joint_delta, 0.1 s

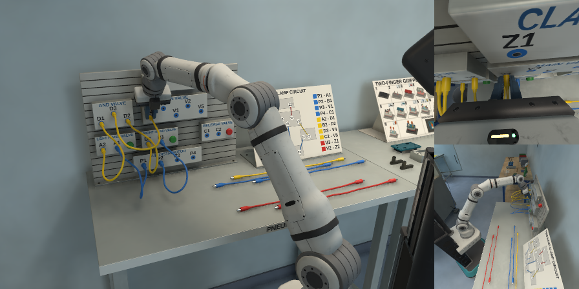R joints 30 30 59 -15 60 28, 649 -404 252, 33 -46 -83, -81 -58 0, 13. Torso joints 341. Base. Camera 149 679 606, 22 -90 -37, -97 -24 0

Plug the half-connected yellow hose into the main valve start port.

R499497509491487506514
